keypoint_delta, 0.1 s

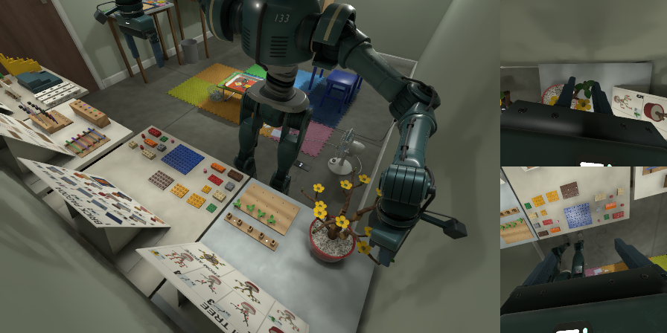R -331 324 741, 0 100 0, -83 0 56, 110. L 315 509 179, 23 94 -24, -73 0 -69, 31. Base. Camera 779, 0 76 65, 100 -1 0

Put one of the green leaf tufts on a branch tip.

R500500500 L505499484493509528487505522 B500500500
